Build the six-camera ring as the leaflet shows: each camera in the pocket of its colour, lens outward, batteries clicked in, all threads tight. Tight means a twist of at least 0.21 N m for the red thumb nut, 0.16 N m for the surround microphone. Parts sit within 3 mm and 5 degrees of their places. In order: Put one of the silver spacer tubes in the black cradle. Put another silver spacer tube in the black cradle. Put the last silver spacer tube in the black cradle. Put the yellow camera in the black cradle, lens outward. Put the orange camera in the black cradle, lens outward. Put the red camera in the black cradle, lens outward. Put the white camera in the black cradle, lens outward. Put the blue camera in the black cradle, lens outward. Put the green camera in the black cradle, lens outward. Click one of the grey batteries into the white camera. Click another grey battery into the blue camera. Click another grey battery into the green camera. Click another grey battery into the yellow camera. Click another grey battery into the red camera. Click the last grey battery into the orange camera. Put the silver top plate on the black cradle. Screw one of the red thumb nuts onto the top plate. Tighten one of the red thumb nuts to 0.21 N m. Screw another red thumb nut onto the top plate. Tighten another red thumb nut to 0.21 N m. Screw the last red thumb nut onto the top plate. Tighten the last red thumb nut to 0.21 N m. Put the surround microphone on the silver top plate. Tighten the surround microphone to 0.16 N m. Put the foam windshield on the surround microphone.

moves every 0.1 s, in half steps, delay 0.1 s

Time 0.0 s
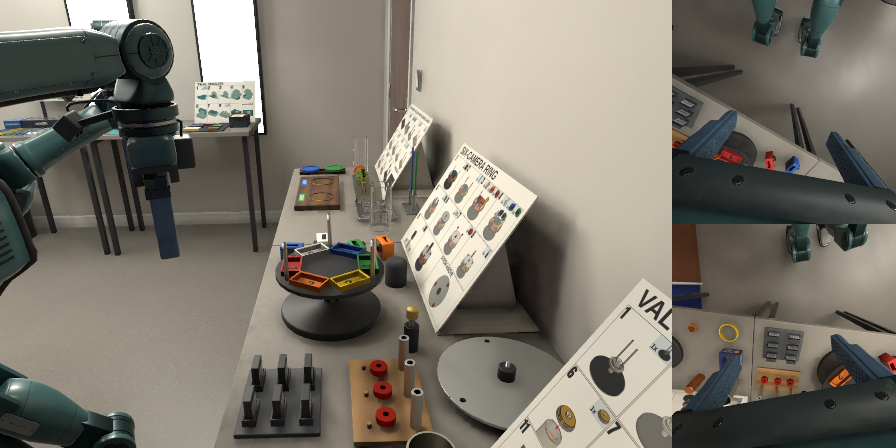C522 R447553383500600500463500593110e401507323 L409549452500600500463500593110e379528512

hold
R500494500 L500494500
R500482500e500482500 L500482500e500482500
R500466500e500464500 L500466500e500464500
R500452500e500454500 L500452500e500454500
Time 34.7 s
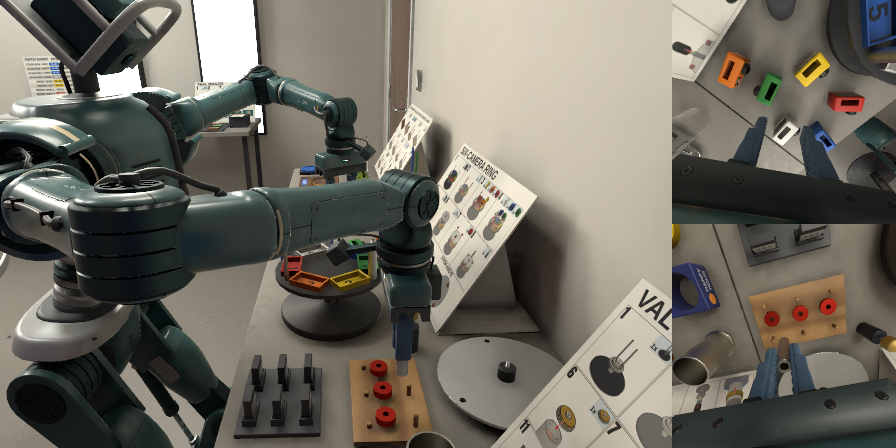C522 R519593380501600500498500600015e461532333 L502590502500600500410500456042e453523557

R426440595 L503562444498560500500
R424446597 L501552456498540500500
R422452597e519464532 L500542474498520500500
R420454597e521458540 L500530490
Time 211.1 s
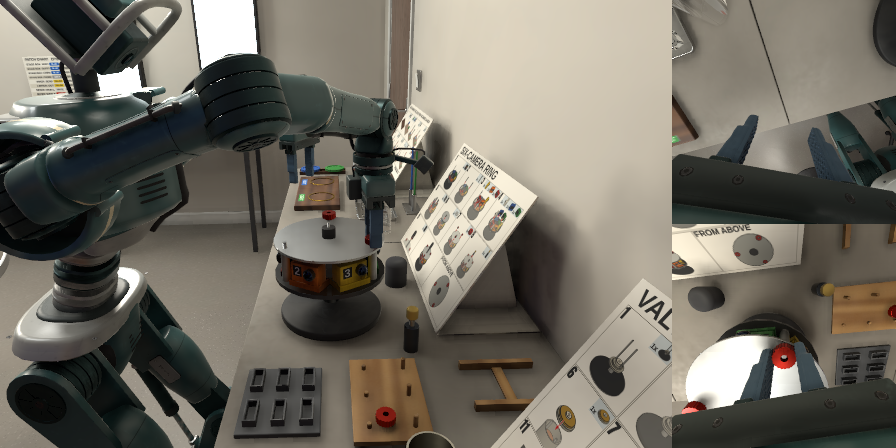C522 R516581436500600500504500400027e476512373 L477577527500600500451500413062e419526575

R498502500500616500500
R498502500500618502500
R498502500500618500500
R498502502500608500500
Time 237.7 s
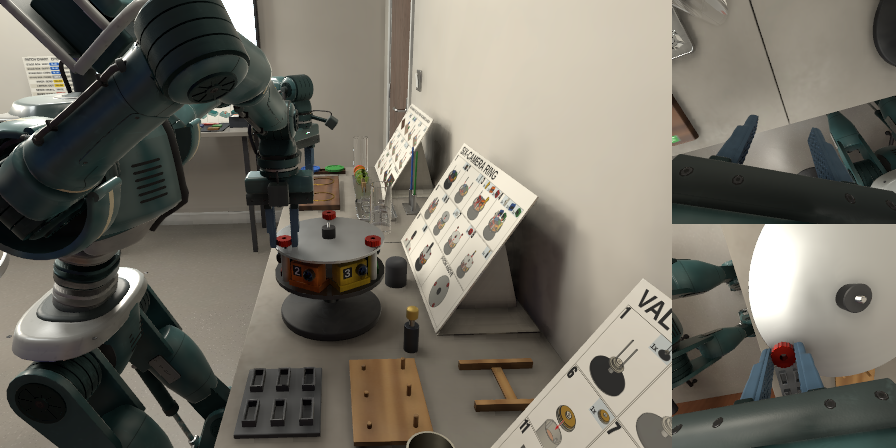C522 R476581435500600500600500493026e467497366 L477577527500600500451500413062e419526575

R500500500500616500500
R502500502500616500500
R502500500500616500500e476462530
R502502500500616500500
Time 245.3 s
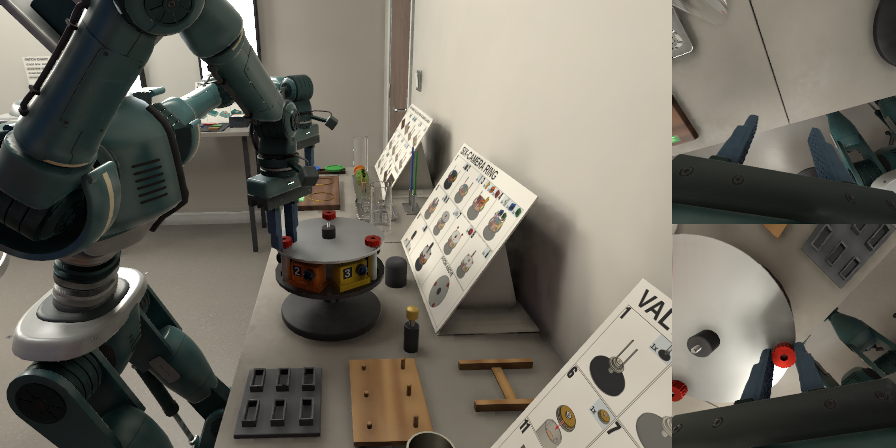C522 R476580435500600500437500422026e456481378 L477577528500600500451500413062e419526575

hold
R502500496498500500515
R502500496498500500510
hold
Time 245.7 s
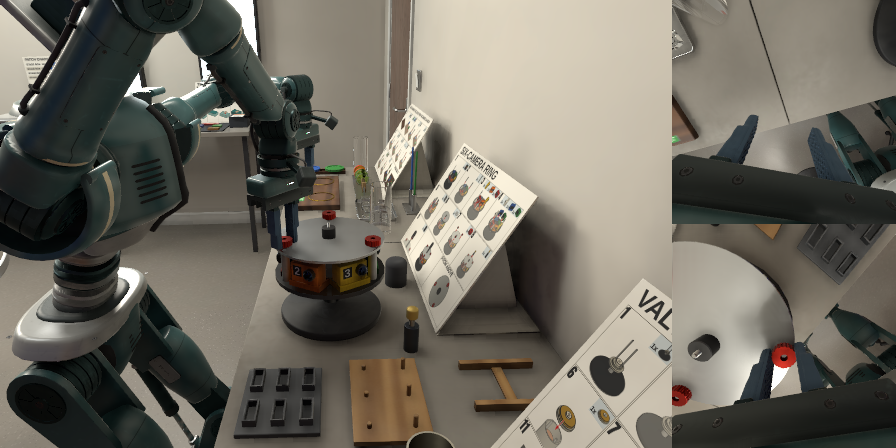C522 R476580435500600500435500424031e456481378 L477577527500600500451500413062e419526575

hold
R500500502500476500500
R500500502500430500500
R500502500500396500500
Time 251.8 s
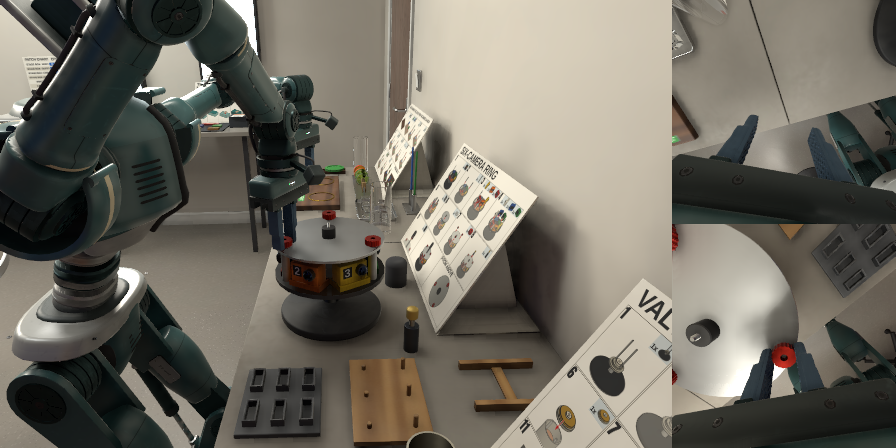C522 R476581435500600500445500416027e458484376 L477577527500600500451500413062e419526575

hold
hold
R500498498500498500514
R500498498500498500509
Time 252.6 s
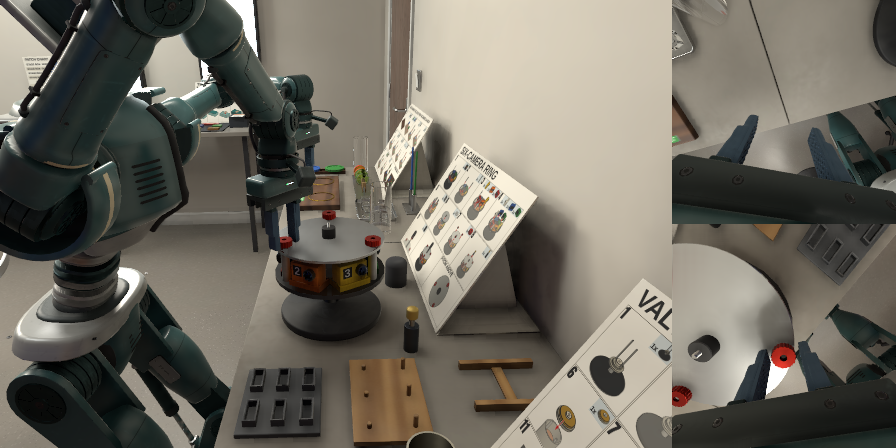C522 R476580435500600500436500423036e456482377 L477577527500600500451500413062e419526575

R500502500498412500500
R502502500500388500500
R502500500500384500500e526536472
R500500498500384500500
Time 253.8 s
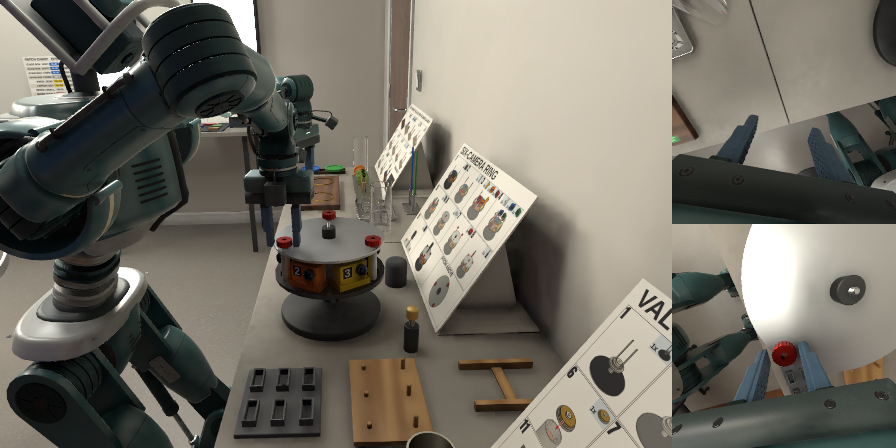C522 R476581435500600500600500503036e469501365 L477577527500600500451500413062e419526575

R502500498500384500500
R500500498500384500500
R500500500500384500500e510524494
R500500500500384500500
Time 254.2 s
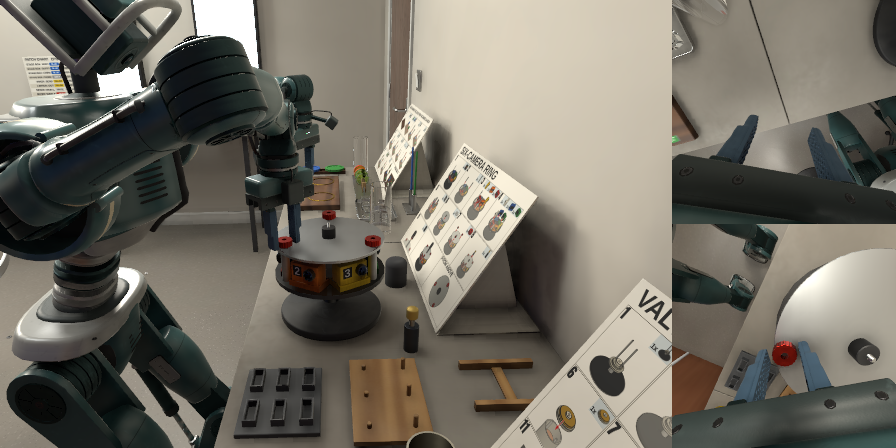C522 R476581435500600500565500576036e472508362 L477577527500600500451500413062e419526575

R500500500500384500500
R500500500500384500500e508524496
R500500500500382500500
R502500500500384500500
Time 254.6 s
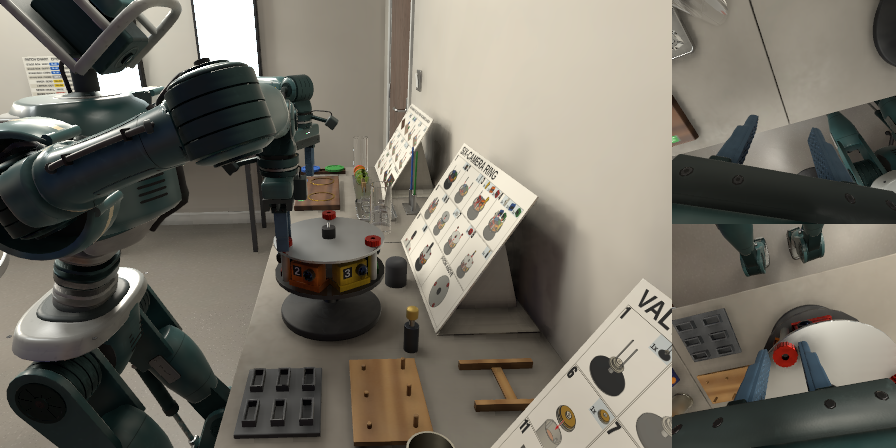C522 R476580435500600501487499599036e474513361 L477577527500600500451500413062e419526575

R502502500500384500500e506520498
R500500500498384500500
R500498502500392500500
R500500502500430500500
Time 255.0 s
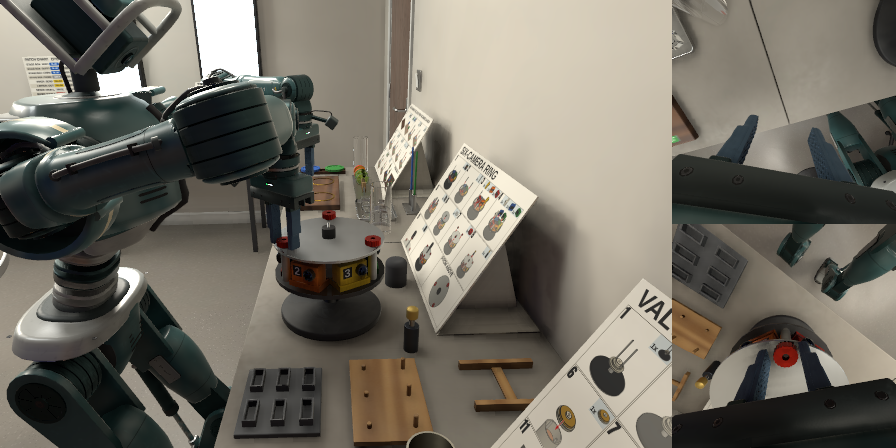C522 R476580435500600500418500557036e475517361 L477577527500600500451500413062e419526575

R500500500500472500500
hold
R498500500500500500482
hold
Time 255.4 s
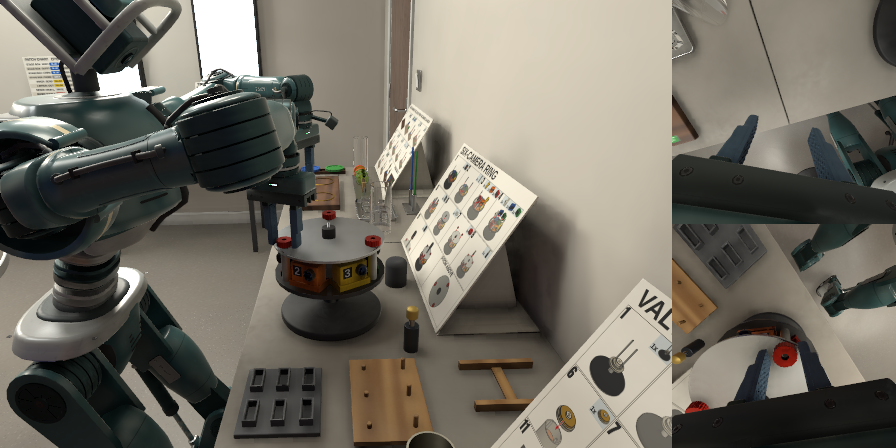C522 R476580435500600500408500538036e475519360 L477577527500600500451500413062e419526575

hold
hold
R502500498500508500500
R502500498500548500500e496488502
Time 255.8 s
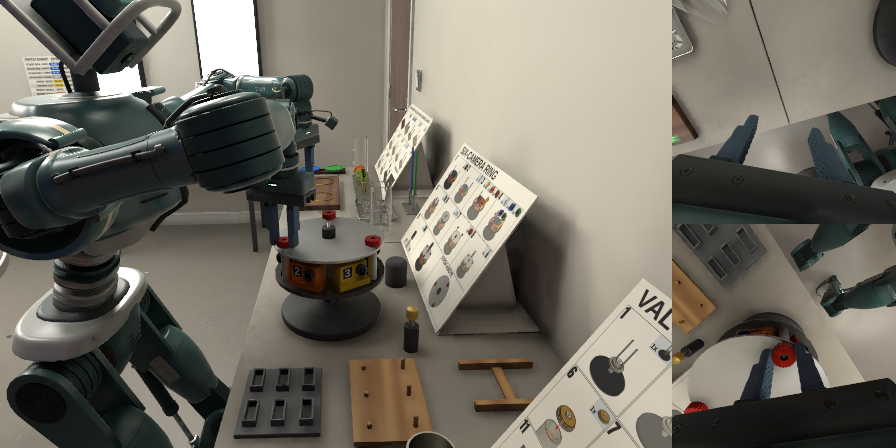C522 R476580435500600500408499539027e475519360 L477577527500600500451500413062e419526575

R502502498500590500500
R502502498500612500500
R502500498500618500500e492474504
R500502498500618500500
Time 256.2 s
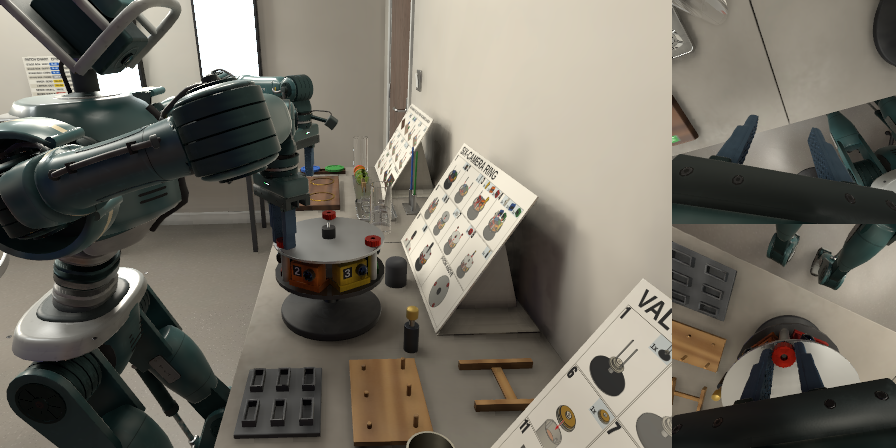C522 R476580436500600501447499585027e475517361 L477577527500600500451500413062e419526575

R500502498498618500500
R500502498498618500500
R502500498500618500500e490472506
R502502498500618500500
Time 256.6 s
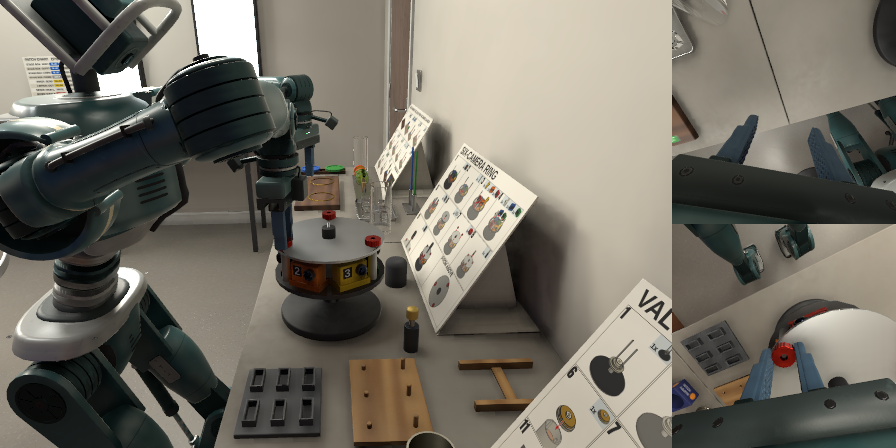C522 R476580436500600500528500596027e473512362 L477577527500600500451500413062e419526575

R500502498500618500500
R500502498500618500500e490472510
R502502498500618500500
R500502498500618500500
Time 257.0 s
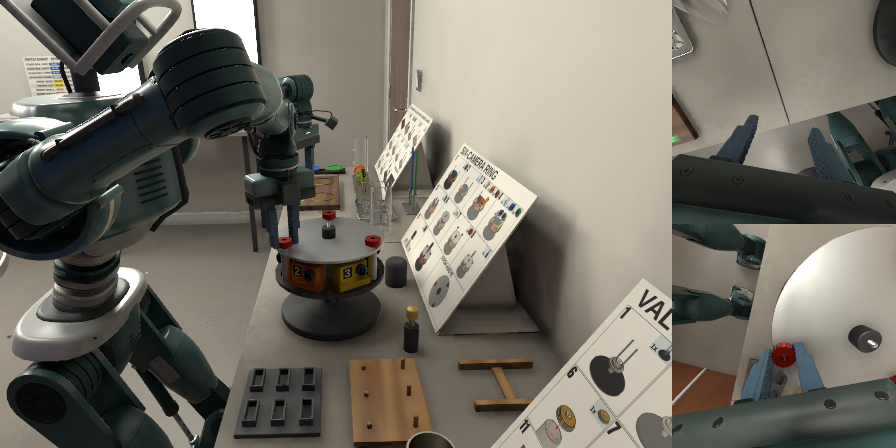C522 R476581436500600500590500543027e471506363 L477577527500600500451500413062e419526575

R500502498500618500500e486468512
R500502498498618500500
R500502498498616502500
R500502498500616502500e482466516
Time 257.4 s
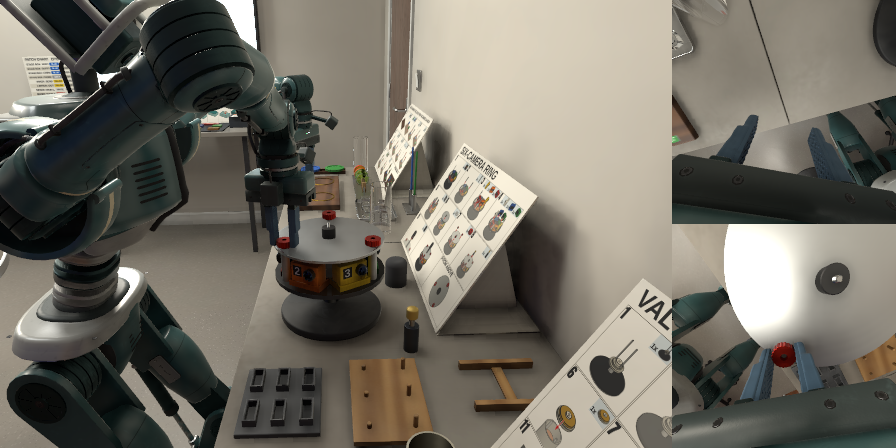C522 R476581436500600500592500461027e469500365 L477577527500600500451500413062e419526575

R500502498500616500500
R500502498500616500500
R500502498500616500500
R498502498498616500500
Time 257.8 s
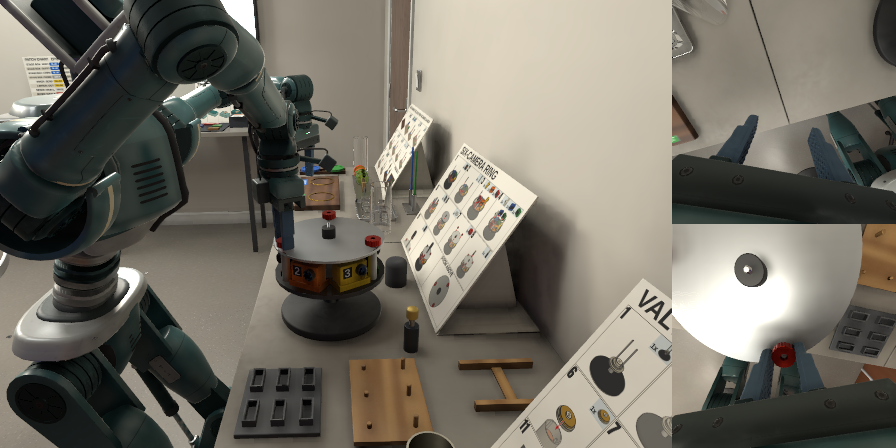C522 R476581436500600500533500406027e465493369 L477577527500600500451500413062e419526575

R498502498498616500500e473460532
R498502500500616500500
R498502500500610500500
R500502500500570502500
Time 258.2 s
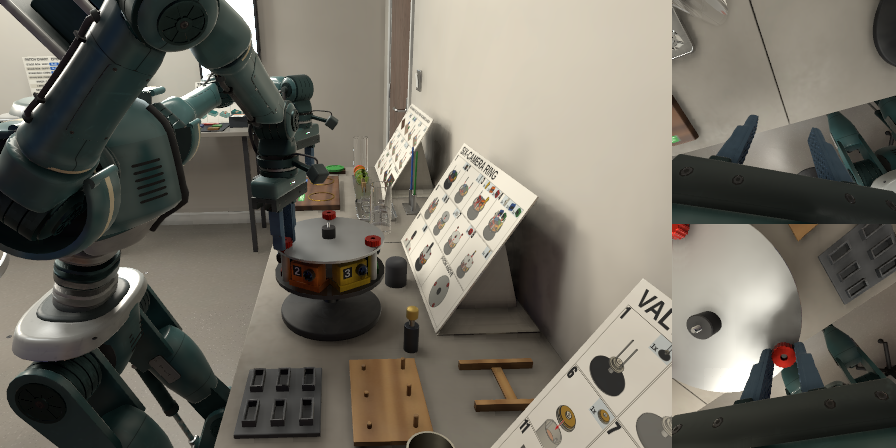C522 R476581435500600500453500412027e460485374 L477577527500600500451500413062e419526575

hold
R500502500500504500500
hold
hold
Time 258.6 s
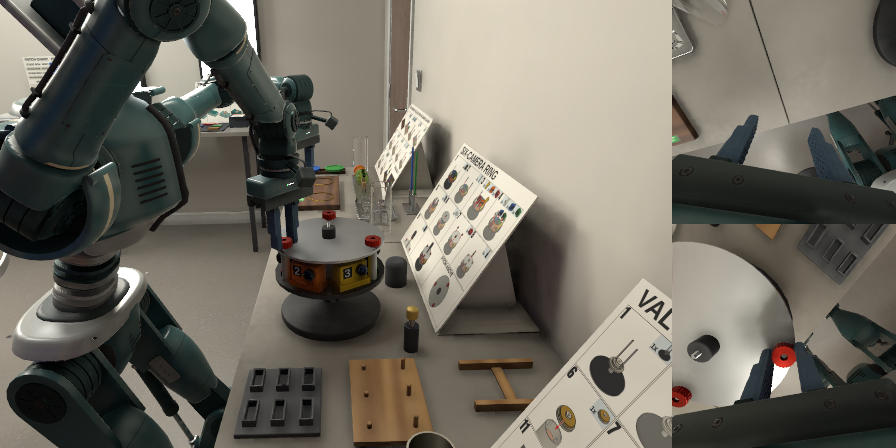C522 R476581435500600500435500424027e457483376 L477577527500600500451500413062e419526575

R500502500500498500514
R500502500500498500509
hold
hold
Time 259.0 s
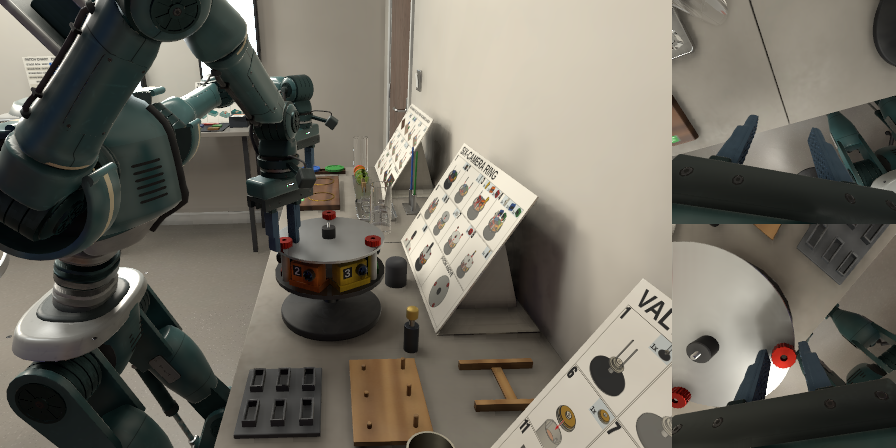C522 R476581435500600500435500424036e458483376 L477577527500600500451500413062e419526575

R498500500500492500500
R500500500500454500500
R500500500500412500500
R502500498500390500500e524532472
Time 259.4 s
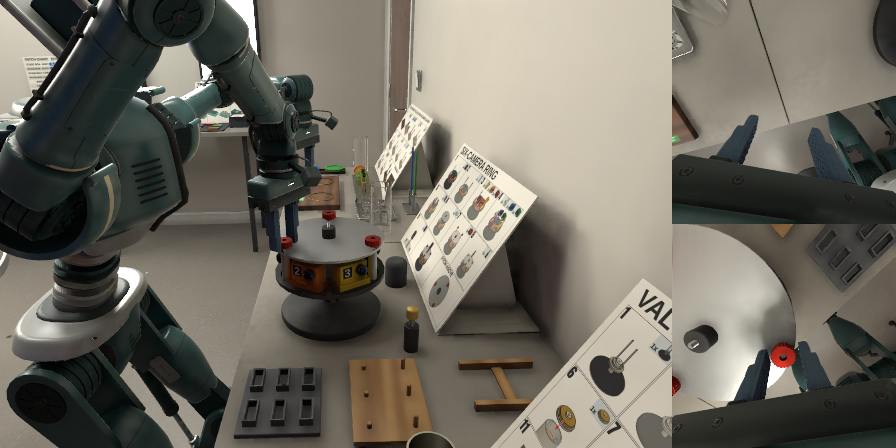C522 R476581435500600500453500412036e459484375 L477577527500600500451500413062e419526575

R502500498500384500500
R500500500500382500500
R500500500500384500500
R500500500500384500500
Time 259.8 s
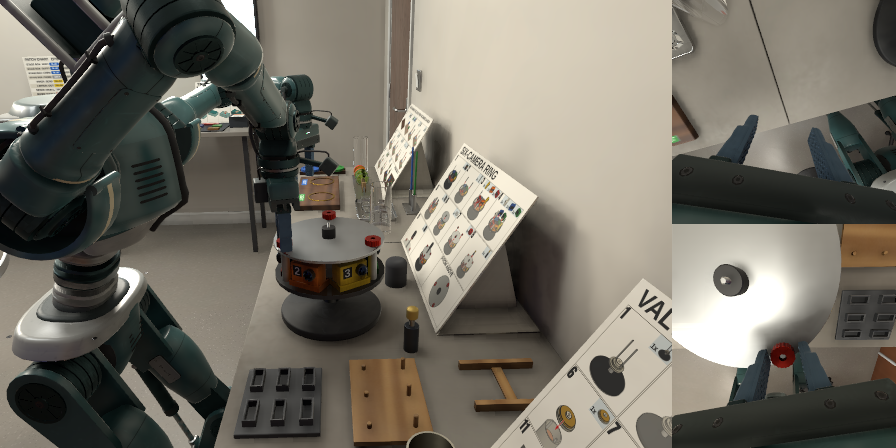C522 R476581435500600500534500406036e464492370 L477577527500600500451500413062e419526575

R500500500500384500500e516532482
R500500500500382500500
R500500500500384500500
R500500500500384500500e514528486
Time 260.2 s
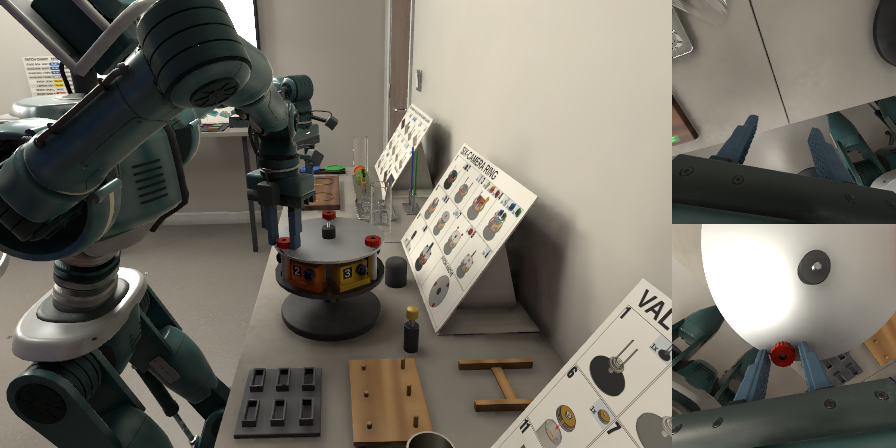C522 R476581435500600500593500462036e468499366 L477577527500600500451500413062e419526575

R500500500500386500500
R500500500500384500500
R500500500500384500500e510526490
R500500500500384500500
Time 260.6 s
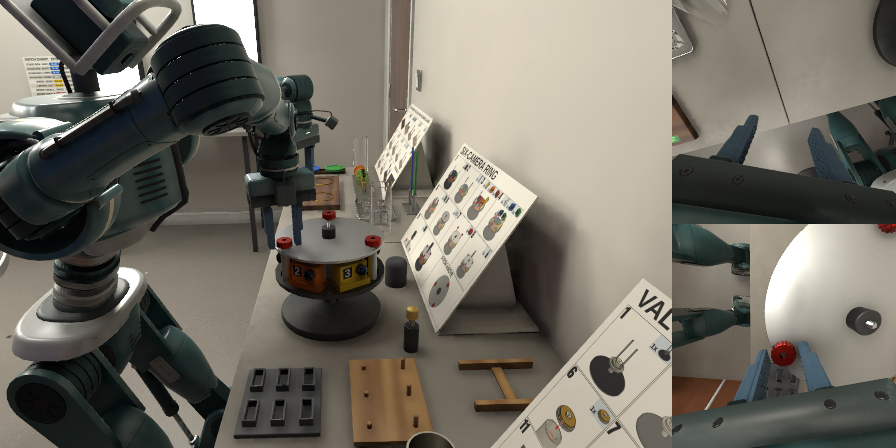C522 R476581435500600500590500543036e471505363 L477577527500600500451500413062e419526575

R500500500500384500500
R500502500500382502500e510528494
R500502500500384500500
R500500500500384500500
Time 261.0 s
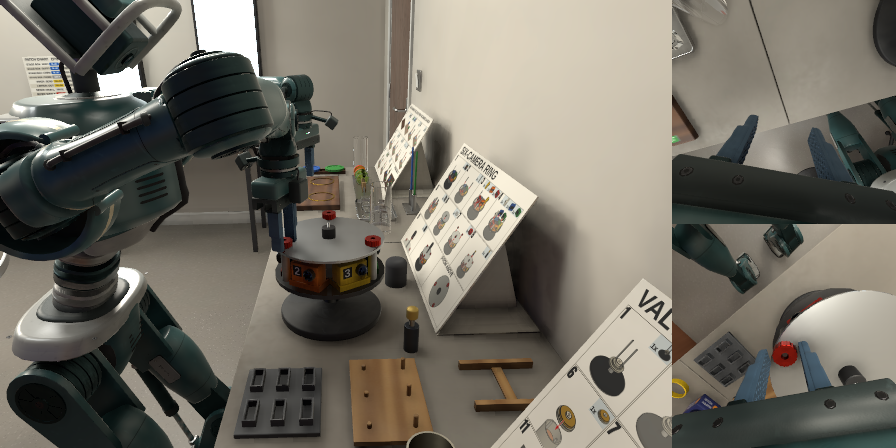C522 R476581435500600500528500596036e473511362 L477577527500600500451500413062e419526575

R498500500500384500500e506520496
R500500500500384500500
R500500500500384500500
R500502500500384500500e506520498
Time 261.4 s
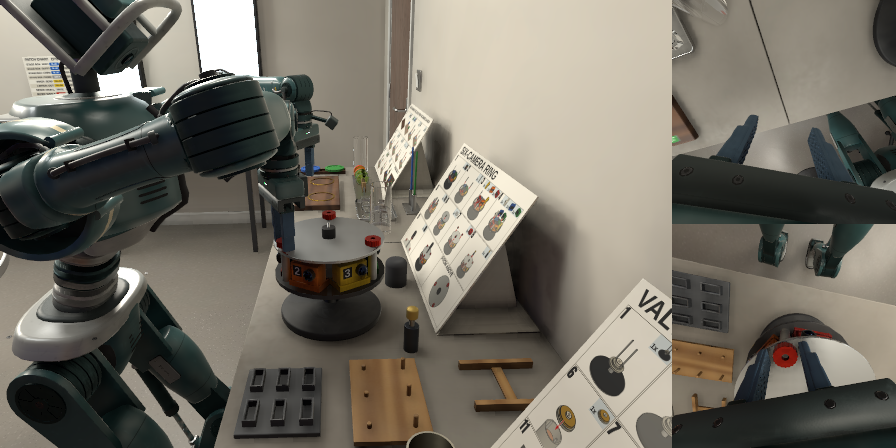C522 R476581435500600501448500585036e474515361 L477577527500600500451500413062e419526575

R502500500500392500500
R500500500500430500500
R500500500500474500500
hold
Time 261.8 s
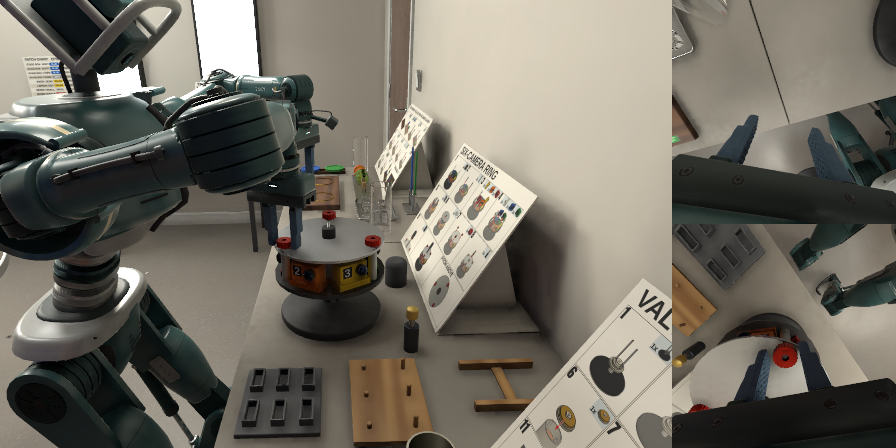C522 R476581435500600501408499539036e475519360 L477577527500600500451500413062e419526575

R500500500500500500482
hold
hold
hold
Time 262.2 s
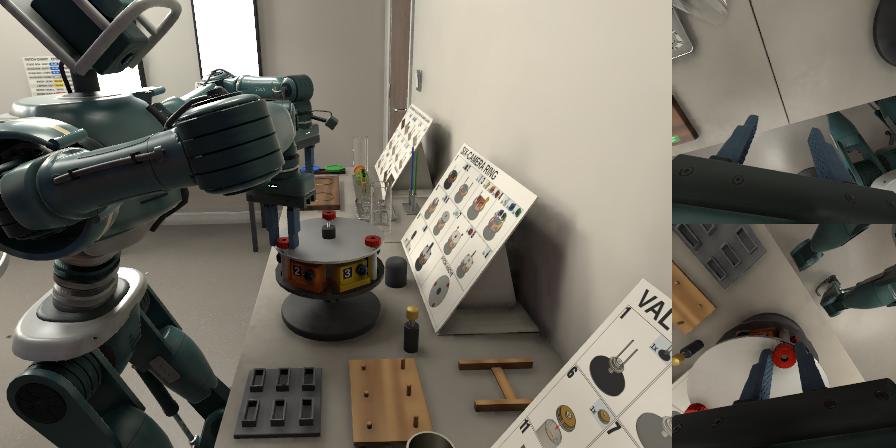C522 R476581435499600501408499538027e475519360 L477577527500600500451500413062e419526575

R502500498500508500500
R502500498498546500500
R502502498498588500500e496482502
R502502498500610500500
